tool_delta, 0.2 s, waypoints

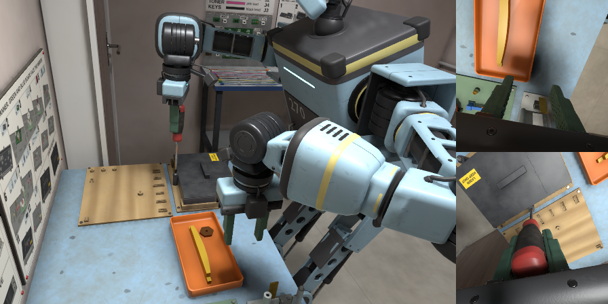R -101 361 778, -2 100 -1, -4 -1 -100, 29. L 69 441 481, 0 100 0, 96 0 27, 51. Base. Camera 1399, 4 48 88, 100 -9 0

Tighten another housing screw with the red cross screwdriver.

R499500494501500493471 L500500500 B500500500
